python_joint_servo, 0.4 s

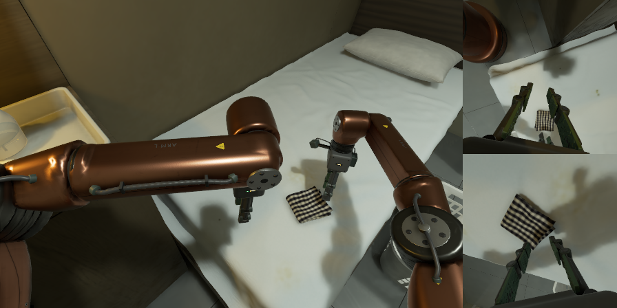R joints 115 45 -111 22 -56 95 -74, 859 -322 591, -21 -2 -98, 93 -31 -19, 49. L joints 138 46 -82 99 116 -91 2, 679 -14 778, 0 2 -100, 98 17 0, 38. Torso joints 30. Camera 405 3 1292, 66 2 -75, 3 -100 0
right.servo_j([2.004, 0.789, -1.934, 0.376, -0.983, 1.652, -1.298])
right.gripper.move(0.049)
left.servo_j([2.407, 0.808, -1.437, 1.723, 2.018, -1.580, 0.031])
left.gripper.move(0.038)
torso.move(0.030)

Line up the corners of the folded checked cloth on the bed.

right.servo_j([2.007, 0.788, -1.937, 0.378, -0.989, 1.657, -1.328])
